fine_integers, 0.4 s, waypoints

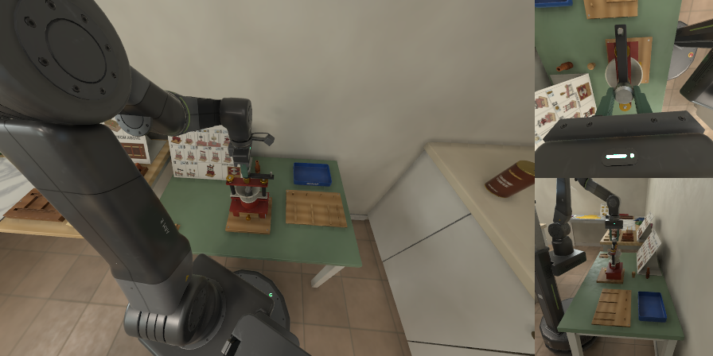R 147 -413 293, 0 0 -100, -45 89 0, 34. Base. Head -61 50. Camera -133 -69 776, 31 -56 -77, -88 -48 0
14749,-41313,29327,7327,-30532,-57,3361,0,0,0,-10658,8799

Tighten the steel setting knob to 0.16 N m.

14800,-41343,29375,-6330,-30770,-53,2396,-29,-7,1,-10627,8790
